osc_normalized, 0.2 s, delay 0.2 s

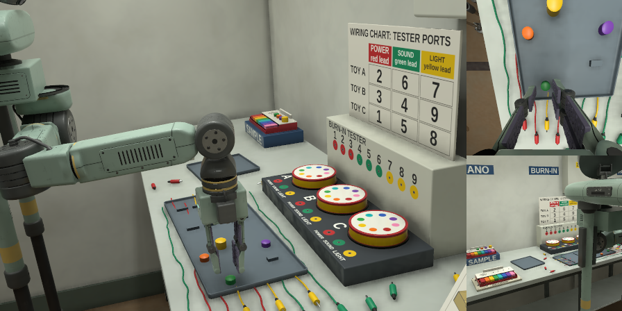R 560 -473 51, -1 0 -100, 100 0 -1, 29. Base. Camera 420 -1267 522, 20 93 -31, 97 -24 -9

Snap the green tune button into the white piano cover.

[0.006, -0.005, -0.032, 0.000, 0.000, 0.000, 0.51, 0.000, 0.000, 0.000]
